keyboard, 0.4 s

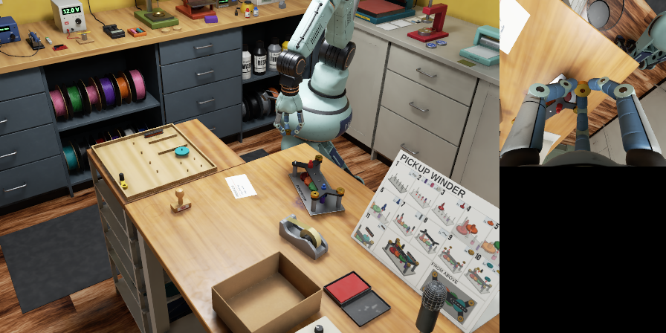R 141 878 1521, 1 100 2, 82 -2 57, 20, tips 0 -18 146, 15 9 146, -16 8 146. Base. Camera 1824, 0 56 83, 100 -1 0

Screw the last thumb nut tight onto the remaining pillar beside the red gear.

> x15 B 43 -43 0.1
